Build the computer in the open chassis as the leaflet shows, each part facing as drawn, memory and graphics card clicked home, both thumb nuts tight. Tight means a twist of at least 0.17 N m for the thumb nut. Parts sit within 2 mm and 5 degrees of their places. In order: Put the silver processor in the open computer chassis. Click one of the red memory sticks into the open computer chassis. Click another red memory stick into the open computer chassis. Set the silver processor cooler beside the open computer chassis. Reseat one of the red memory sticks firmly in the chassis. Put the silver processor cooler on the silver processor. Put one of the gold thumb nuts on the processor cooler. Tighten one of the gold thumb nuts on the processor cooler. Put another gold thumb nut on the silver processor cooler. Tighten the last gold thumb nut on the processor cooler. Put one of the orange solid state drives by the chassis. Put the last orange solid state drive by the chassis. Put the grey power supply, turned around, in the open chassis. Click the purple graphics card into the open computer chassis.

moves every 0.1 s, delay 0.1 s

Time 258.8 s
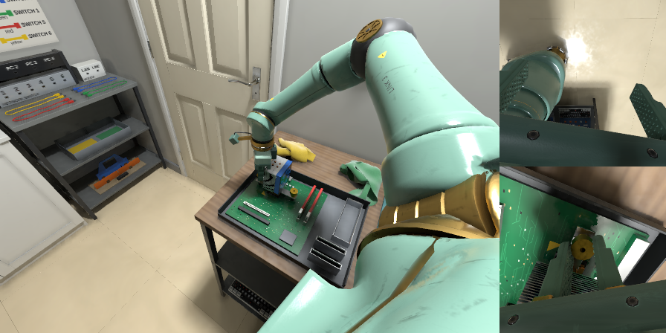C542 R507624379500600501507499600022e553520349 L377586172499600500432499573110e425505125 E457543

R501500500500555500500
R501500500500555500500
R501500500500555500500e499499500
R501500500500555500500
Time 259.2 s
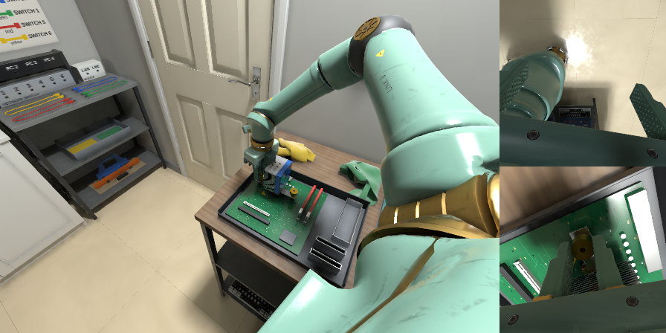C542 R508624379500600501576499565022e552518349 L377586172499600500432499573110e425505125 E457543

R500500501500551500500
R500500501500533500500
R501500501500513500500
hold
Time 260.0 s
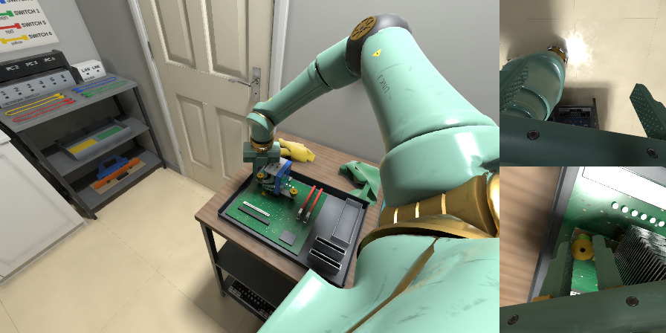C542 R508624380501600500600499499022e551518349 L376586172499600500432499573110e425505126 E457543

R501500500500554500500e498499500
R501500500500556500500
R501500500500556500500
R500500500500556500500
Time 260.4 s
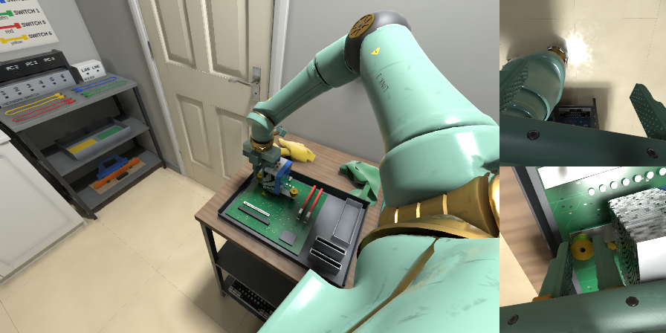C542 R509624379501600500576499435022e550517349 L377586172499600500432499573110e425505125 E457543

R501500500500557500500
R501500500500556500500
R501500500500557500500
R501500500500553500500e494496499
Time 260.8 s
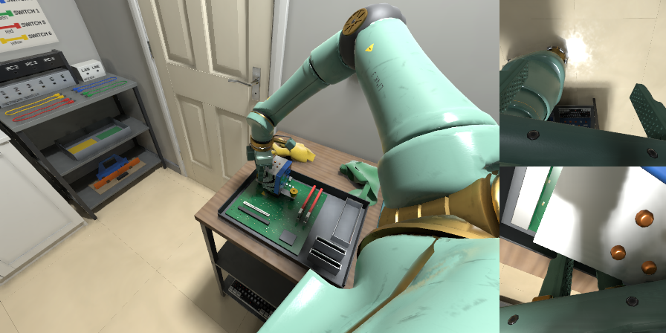C542 R509624378500600500504500400022e547515349 L377586172499600500432499573110e425505125 E457543

R501500500500534500500
R501500500500514500500
hold
hold
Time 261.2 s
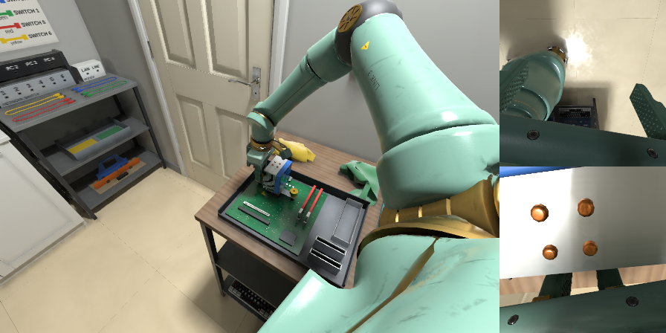C542 R509624378500600500455499411022e545514348 L377586172499600500432499573110e425505125 E457543

R501500500500499500514
R501500500500499500506
hold
R499499500
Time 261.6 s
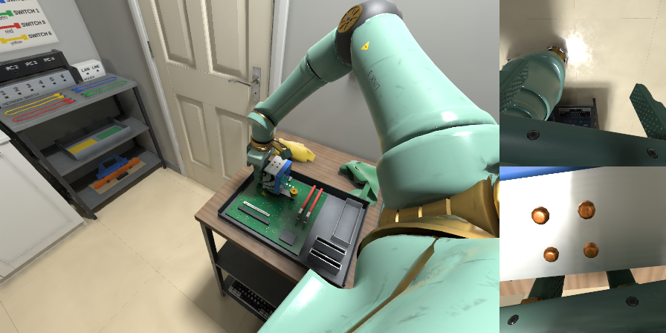C542 R509624378500600500455499411030e545514348 L377586172499600500432499573110e425505125 E457543

hold
hold
hold
R501500500500478500500
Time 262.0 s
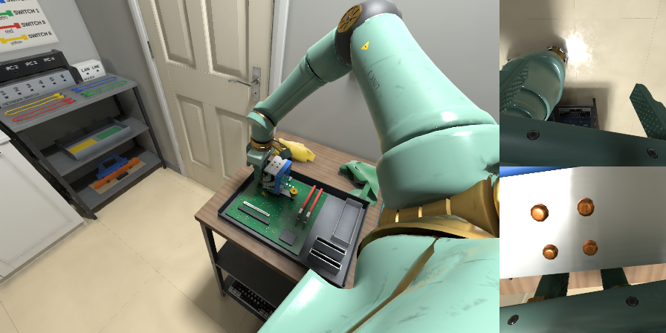C542 R509624378500600500455499411028e545514348 L377586172499600500432499573110e425505125 E457543

R500500499500456500500
R500500499500445500500
R500499500500444500500
R500499500500444500500
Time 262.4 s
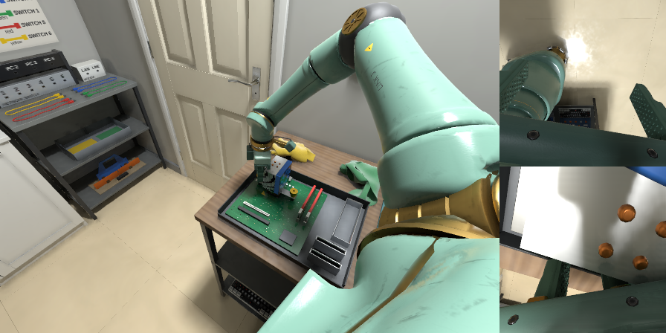C542 R509624378500600499514499401028e547515349 L377586172499600500432499573110e425505125 E457543

R500499500500444500500
R501500500501443500500
R501500500501444500500e506505501
R500500500500445500500
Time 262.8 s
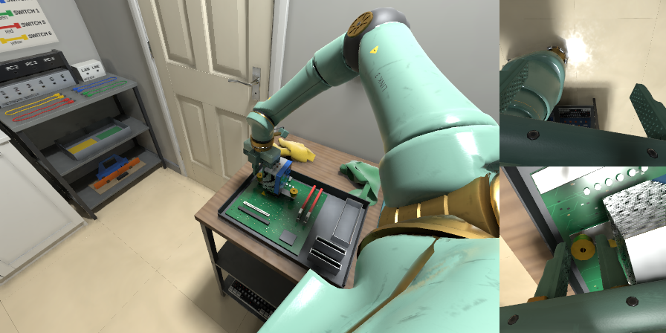C542 R509624379500600500582500442028e549516349 L377586172499600500432499573110e425505125 E457543

R500500500500445500500
R500499500500444500500
R501499499500445500500
R500499500500445500500
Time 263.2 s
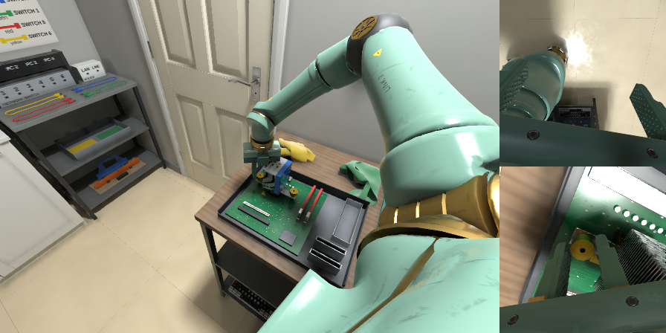C542 R508624379501600500598499518028e551518349 L377586172499600500432499573110e425505125 E457543

R500500500500444500500e506504500
R500500500500444500500
R501500499500445500500
R500500500500444500500
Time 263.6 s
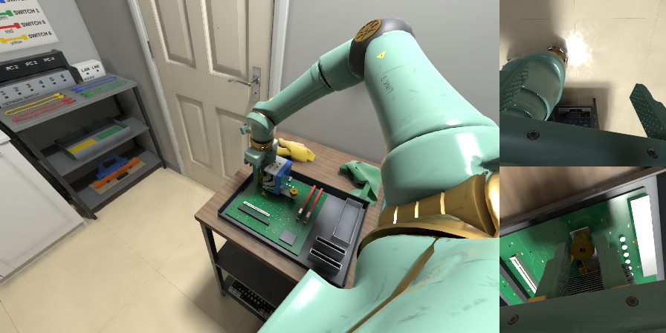C542 R507624379500600501555499584028e553519349 L377586172499600500432499573110e425505125 E457543

R500500500500444500500
R500500500500444500500
R500499500500445500500
R500499499500444500500
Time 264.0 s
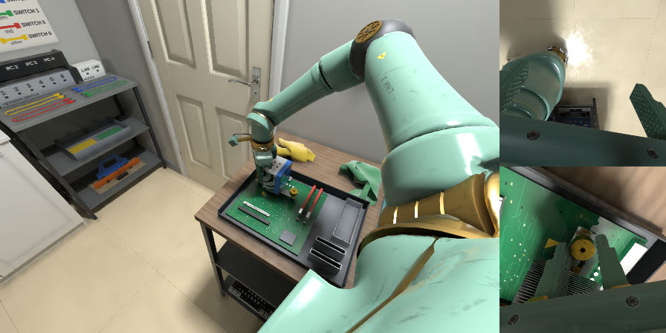C542 R507624379500600501477499597028e553520349 L377586172499600500432499573110e425505125 E457543

R500499499500445500500e505503500
R500499500500445500500
R501500500500445500500
R501500500500445500500
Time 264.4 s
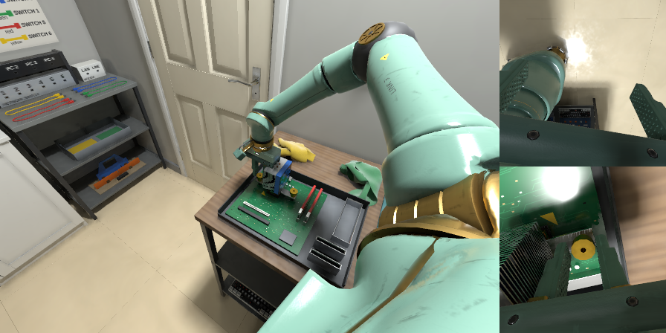C542 R507624378499600501414499551028e554521349 L376586172499600500432499573110e425505125 E457543

R500500500500444500500
R500499500500445500500
R500499500500448500500
R500500500500467499500
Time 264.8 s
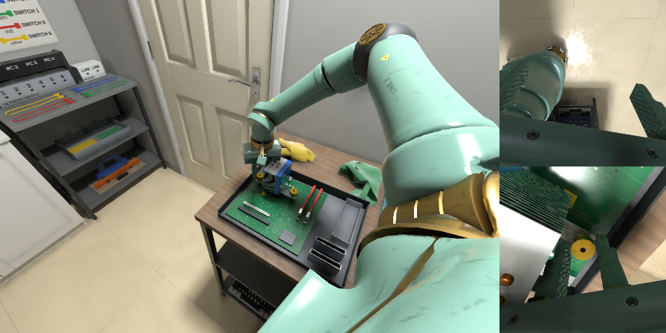C542 R508624378499600500403499474028e555521349 L377586172499600500432499573110e425505125 E457543

R500500500500486499500
R500500500500498500500
hold
R501499500500501500472
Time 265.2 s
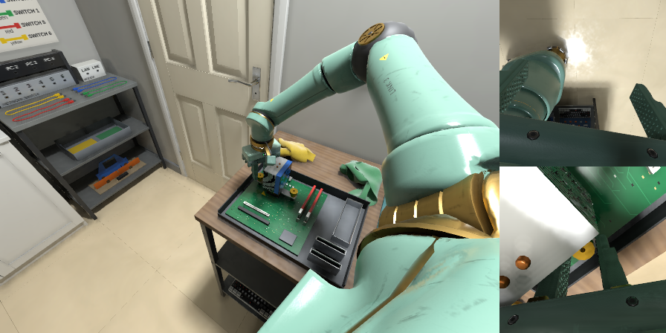C542 R508624378500600500411500454028e554521349 L377586172499600500432499573110e425505125 E457543

hold
R500500500500500500500
hold
hold
hold
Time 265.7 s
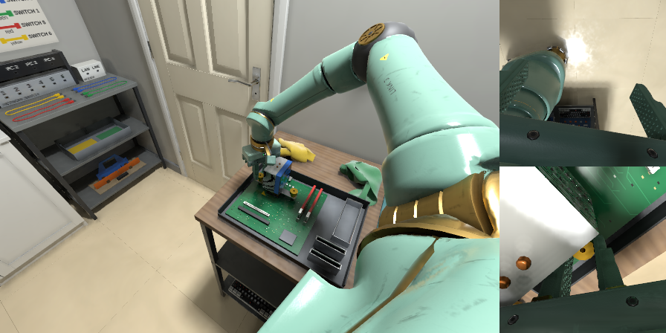C542 R508624378500600500411500455023e554521349 L377586172499600500432499573110e425505125 E457543

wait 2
R501500500500522500500e503502500
R501500500500545500500
R501500500500555500500
R501500500500555500500
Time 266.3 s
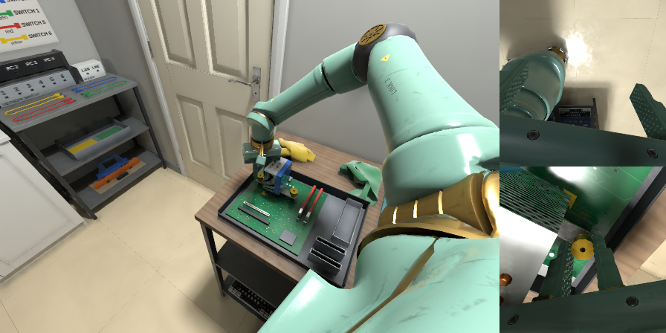C542 R508624378500600500400500504022e555521349 L377586172499600500432499573110e425505125 E457543

R501500500500555500500
R501500500500556500500e501500500
R501500500500557500500
R501500500500557500500
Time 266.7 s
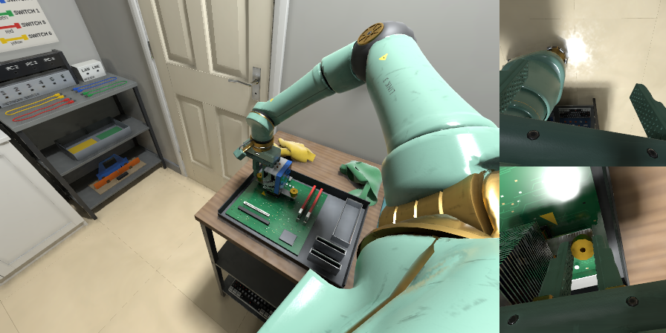C542 R507624378500600500426500568022e554521350 L376586172499600500432499573110e425505125 E457543

R501500500500556500500
R501500499500556500500
R501500499500556500500e499499500
R501500499500556500500
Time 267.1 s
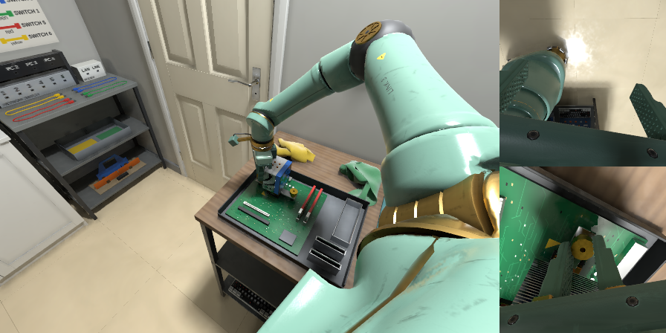C542 R507624379500600500498500600022e553520349 L376586172499600500432499573110e425505125 E457543

R501500500500555500500
R501500500500555500500e499499500
R501500500500556500500
R501500500500556500500
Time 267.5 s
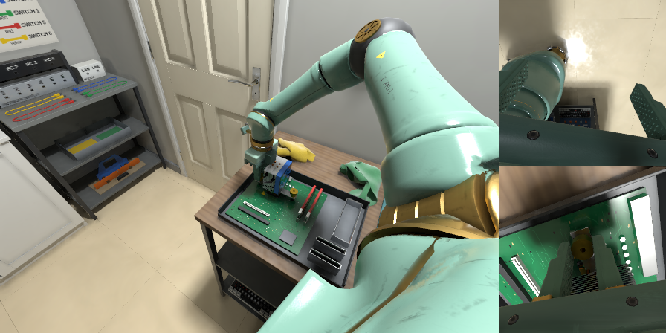C542 R507624380500600501571500571022e553520349 L377586172499600500432499573110e425505125 E457543

R501500499500556500500
R501500499500556500500
R501500499500556500500e497498500
R500500499499556500500
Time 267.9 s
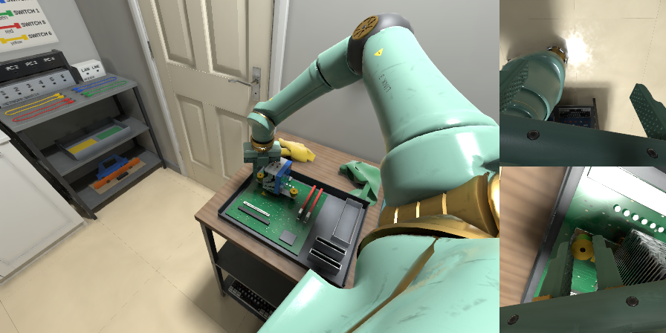C542 R508624380500600501600500498022e552518349 L377586172499600500432499573110e425505125 E457543

R500500499499556500500
R500500499500556500500
R500500500500555500500e495498500
R501500500500556500500
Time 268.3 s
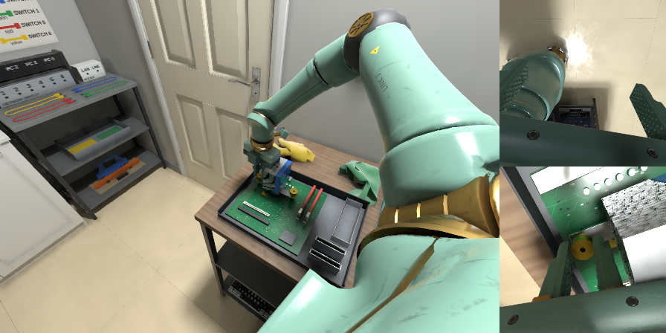C542 R509624379500600500568500426022e550517349 L377586172499600500432499573110e425505125 E457543

R501500500499556500500
R501500500499556500500
R501500500500555500500e494498500
R501500500500552500500
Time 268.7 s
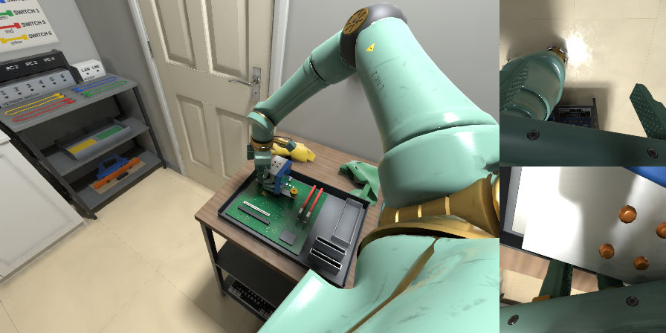C542 R509624378500600500493500400022e547515349 L377586172499600500432499573110e425505125 E457543

R501500500500533500500
R501500500500513500500
hold
hold
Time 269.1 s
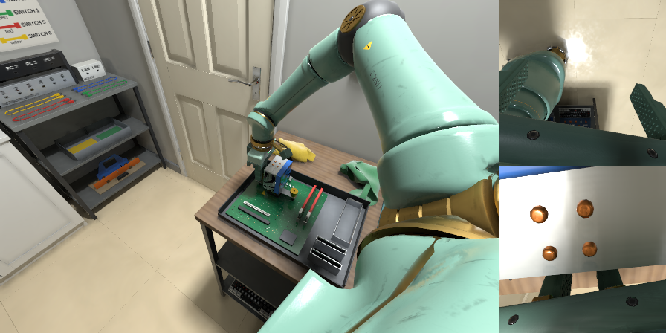C542 R509624378500600500455500411022e546514349 L377586172499600500432499573110e425505125 E457543

R501500500500500500515
R501500500500500500506
hold
hold
hold
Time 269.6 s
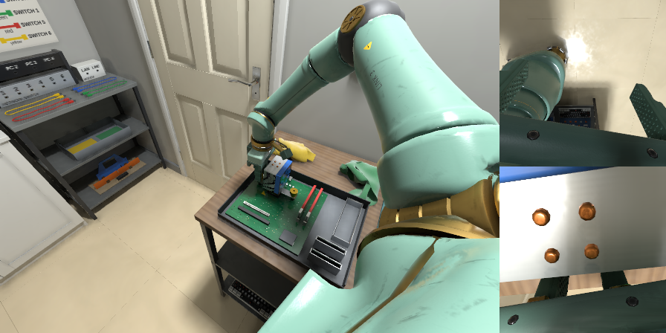C542 R509624378500600500455500411028e546514348 L377586172499600500432499573110e425505125 E457543

hold
R500499500500477500500
R500499500500455500500
R500500500500445499500
R500500500500445500500
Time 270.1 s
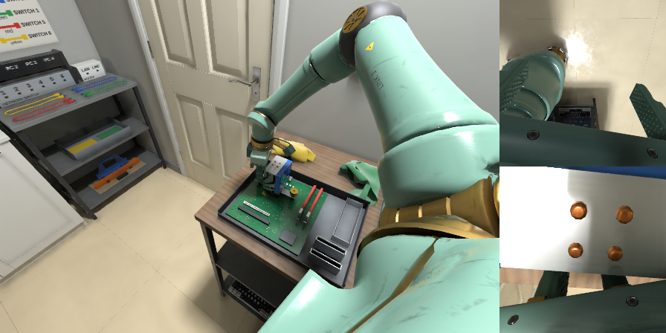C542 R509624378500600500485499401028e547515349 L377586172499600500432499573110e425505125 E457543

R500499500500444500500
R500499499500444500500
R500500499500444500500
R500500500500444500500
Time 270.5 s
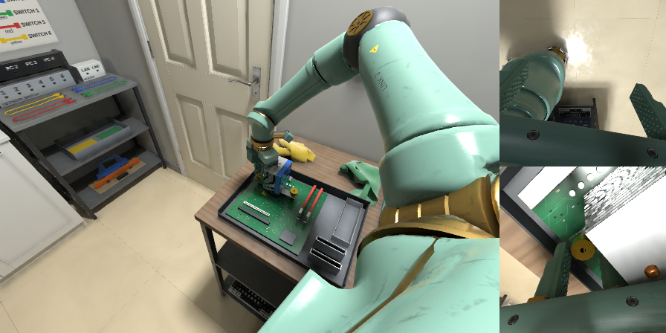C542 R509624379501600500560499420028e549516349 L377586172499600500432499573110e425505125 E457543

R500500500500444500500e507506501
R500500500500444500500
R501499500500445500500
R500499500500444500500
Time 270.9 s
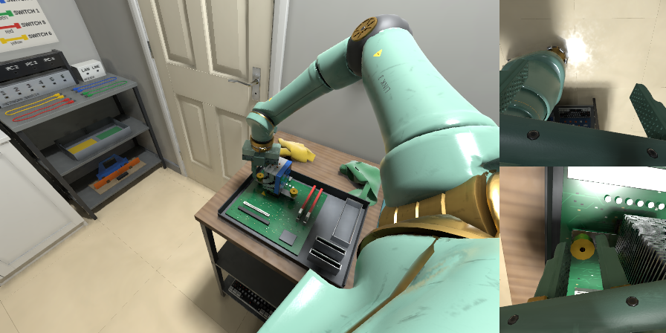C542 R508624379501600500599499488028e551519349 L376586172499600500432499573110e425505125 E457543

R500499500500444500500
R500500499500445500500
R500500499500445500500
R500500500500444500500
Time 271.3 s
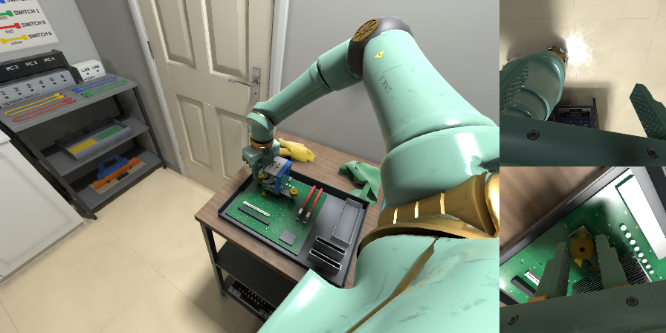C542 R508624379501600501577499563028e552519349 L376586172499600500432499573110e425505125 E457543

R500499501500444501500
R500499500500444501500e507504500
R501500500500444500500
R501500500500445499500
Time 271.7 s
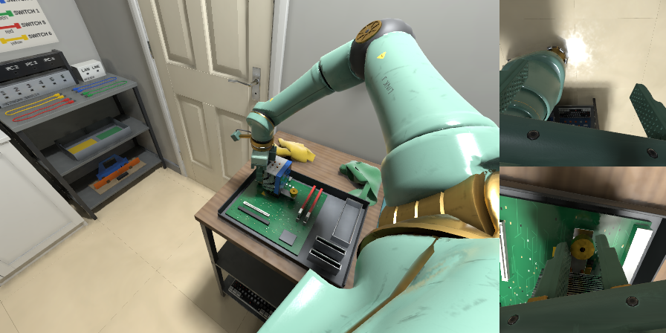C542 R507624379500600501507499600028e554520349 L377586172499600500432499573110e425505125 E457543

R500499500500445500500
R500500499500444500500
R500500500500445500500
R500500500500444500500
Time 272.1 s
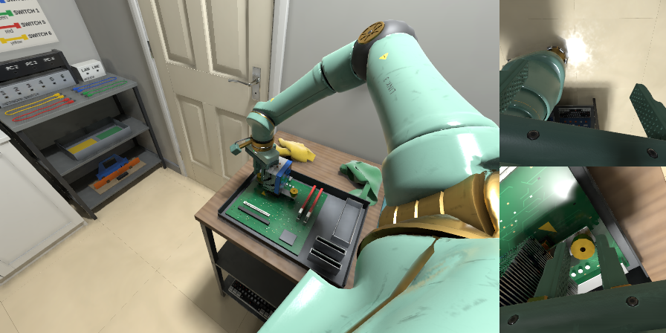C542 R507624378499600501433499574028e554520349 L377586172499600500432499573110e425505125 E457543

R500500500500444500500e502504501
R501500499500444500500
R501499500500445500500
R500499500500448499500
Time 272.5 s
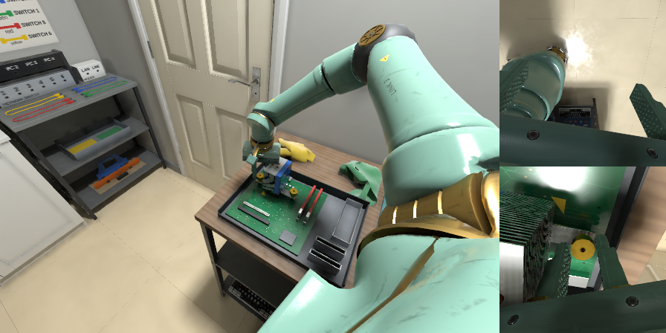C542 R508624378499600500400499493028e555521349 L376586172499600500432499573110e425505125 E457543

R500500500500466499500
R500500500
hold
hold
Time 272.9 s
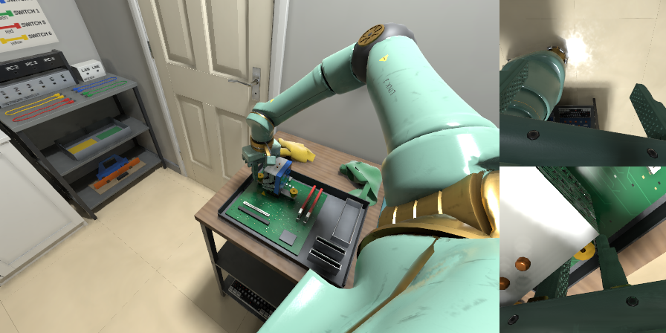C542 R508624378500600500411500455028e555521350 L376586172499600500432499573110e425505125 E457543

R500500499500500500472
hold
hold
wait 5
R500499500500522500500
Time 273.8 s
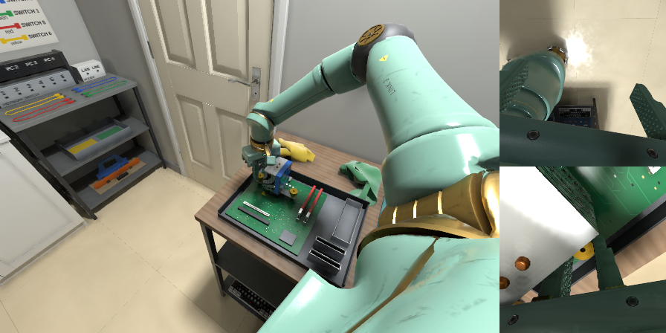C542 R508624378500600500411500455023e554521349 L376586172499600500432499573110e425505125 E457543

R500499500500545500500e502501500
R500499500500555500500
R500499500500555501500
R500499500500556501500
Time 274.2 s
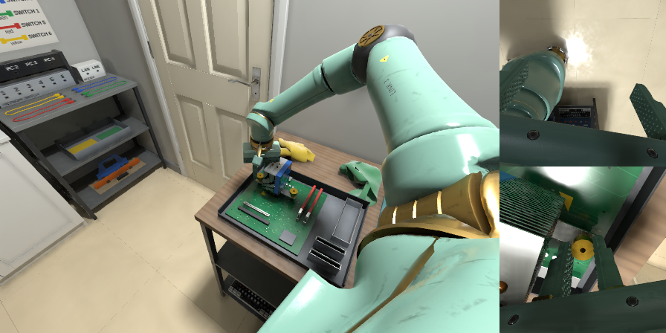C542 R508624378500600500400500504022e555522350 L376586172499600500432499573110e425505125 E457543

R501499500500556500500
R501499500500556500500
R501499500500556500500e501500500
R501499500500555500500
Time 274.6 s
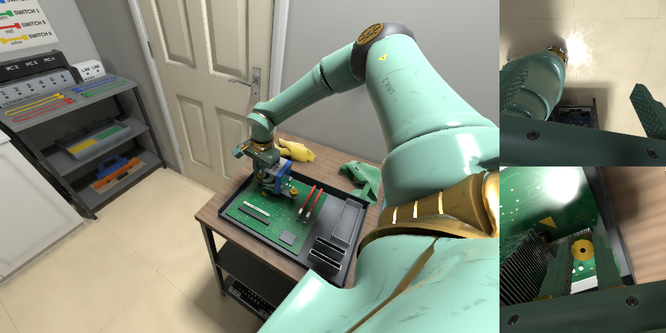C542 R507624378499600500434499575022e554521349 L377586172499600500432499573110e425505125 E457543

R501499500500556500500
R501499500500556500500
R501499500500555500500
R501499500500555500500e499499500
